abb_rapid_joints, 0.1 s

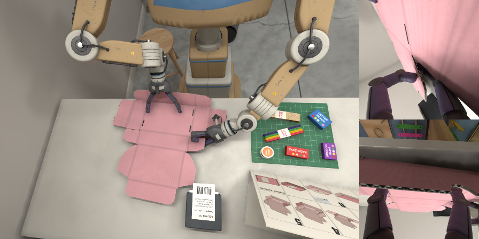R joints 68 24 -113 118 -73 -68 93, 354 -190 825, 57 1 -82, -1 100 0, 126, tips 0 -72 147, 0 74 146. L joints 55 6 -98 43 -4 21 38, 502 -51 823, 30 -83 -46, 17 52 -83, 0, tips 0 0 146, 0 -11 108. Torso joints 552. Base. Camera 659 20 1573, -33 -16 -93, -8 99 -15
T_ROB_R: MoveAbsJ [68.1,23.7,-112.8,117.6,-72.6,-67.9,93.5], vmax, fine, tool0;
T_ROB_R: g_MoveTo 126.1;
T_ROB_R: Set_thumb [0.0,-72.2,146.9];
T_ROB_R: Set_index [0.0,74.4,146.4];
T_ROB_L: MoveAbsJ [54.9,6.1,-98.4,43.5,-4.2,21.5,37.9], vmax, fine, tool0;
T_ROB_L: g_MoveTo 0.0;
T_ROB_L: Set_thumb [0.0,-0.5,146.0];
T_ROB_L: Set_index [0.0,-11.3,108.4];
Set_torso [552.1];
Set_base [0.0,0.0,0.0];

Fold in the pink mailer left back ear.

T_ROB_R: MoveAbsJ [68.1,23.6,-112.8,117.5,-72.8,-67.9,93.6], vmax, fine, tool0;
T_ROB_R: g_MoveTo 125.7;
T_ROB_R: Set_thumb [0.0,-72.7,146.7];
T_ROB_R: Set_index [0.0,74.5,146.4];
T_ROB_L: Set_thumb [0.0,-0.5,145.6];
T_ROB_L: Set_index [0.0,-11.0,108.1];
